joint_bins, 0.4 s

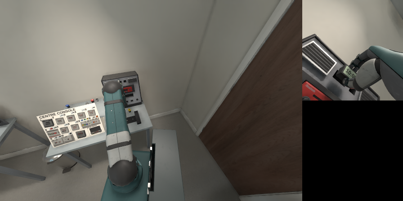R joints 72 56 96 -82 -2, 305 -688 333, 28 -91 -30, 12 -28 95, 25, tips 15 26 124, 21 65 125, 4 66 125. Torso joints 707. Base. Head -86 45. Camera -55 91 902, 4 -71 -70, -100 -6 0

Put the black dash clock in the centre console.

128 139 117 116 131 27 128 128 128 128 128 128 128 128 128 128 128 128 128 128 128
